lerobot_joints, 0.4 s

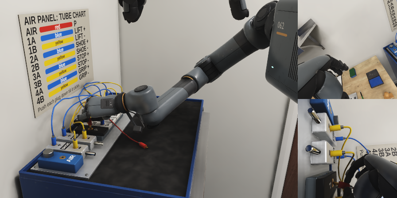R joints 32 40 -58 92 -28 -61 45, 674 -186 65, 54 -58 -61, 84 44 33, 0, tips 18 34 107, 25 57 109, 6 45 64, -14 43 57. L joints 71 128 -44 114 -63 73 -164, 421 331 441, 0 0 -100, -100 0 0, 96, tips 17 13 122, 29 -106 123, 6 -107 125, -18 -107 121. Torso joints 795. Base. Camera 460 652 453, 1 -94 -35, -100 -1 0
{"right_j1.pos": 32.0, "right_j2.pos": 40.1, "right_j3.pos": -57.6, "right_j4.pos": 91.8, "right_j5.pos": -27.9, "right_j6.pos": -61.5, "right_j7.pos": 45.5, "right_grip.pos": 0, "right_thumb_x.pos": 17.8, "right_thumb_y.pos": 34.2, "right_thumb_z.pos": 107.5, "right_index_x.pos": 24.8, "right_index_y.pos": 57.1, "right_index_z.pos": 109.4, "right_middle_x.pos": 5.6, "right_middle_y.pos": 45.2, "right_middle_z.pos": 64.1, "right_ring_x.pos": -13.6, "right_ring_y.pos": 43.1, "right_ring_z.pos": 57.1, "left_j1.pos": 71.4, "left_j2.pos": 127.8, "left_j3.pos": -44.3, "left_j4.pos": 113.6, "left_j5.pos": -63.5, "left_j6.pos": 73.0, "left_j7.pos": -164.4, "left_grip.pos": 100, "left_thumb_x.pos": 16.9, "left_thumb_y.pos": 12.6, "left_thumb_z.pos": 122.0, "left_index_x.pos": 29.1, "left_index_y.pos": -106.0, "left_index_z.pos": 123.5, "left_middle_x.pos": 5.6, "left_middle_y.pos": -106.9, "left_middle_z.pos": 124.6, "left_ring_x.pos": -18.0, "left_ring_y.pos": -107.0, "left_ring_z.pos": 121.0, "t1.pos": 795.0, "forward.pos": 0.0, "left.pos": 0.0, "turn_left.pos": 0.0}

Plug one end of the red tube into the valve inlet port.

{"right_j1.pos": 32.8, "right_j2.pos": 40.7, "right_j3.pos": -58.6, "right_j4.pos": 90.9, "right_j5.pos": -27.7, "right_j6.pos": -60.8, "right_j7.pos": 46.7, "right_grip.pos": 0, "right_thumb_x.pos": 18.8, "right_thumb_y.pos": 38.8, "right_thumb_z.pos": 105.4, "right_index_x.pos": 24.9, "right_index_y.pos": 52.7, "right_index_z.pos": 107.1, "right_middle_x.pos": 5.6, "right_middle_y.pos": 45.2, "right_middle_z.pos": 64.0, "right_ring_x.pos": -13.5, "right_ring_y.pos": 43.2, "right_ring_z.pos": 57.0, "left_j1.pos": 71.4, "left_j2.pos": 127.8, "left_j3.pos": -44.4, "left_j4.pos": 113.7, "left_j5.pos": -63.5, "left_j6.pos": 73.0, "left_j7.pos": -164.3, "left_grip.pos": 100, "left_thumb_x.pos": 16.8, "left_thumb_y.pos": 12.6, "left_thumb_z.pos": 122.0, "left_index_x.pos": 29.1, "left_index_y.pos": -106.0, "left_index_z.pos": 123.5, "left_middle_x.pos": 5.6, "left_middle_y.pos": -106.9, "left_middle_z.pos": 124.6, "left_ring_x.pos": -18.0, "left_ring_y.pos": -107.0, "left_ring_z.pos": 121.0, "t1.pos": 795.6, "forward.pos": 0.0, "left.pos": 0.0, "turn_left.pos": 0.0}
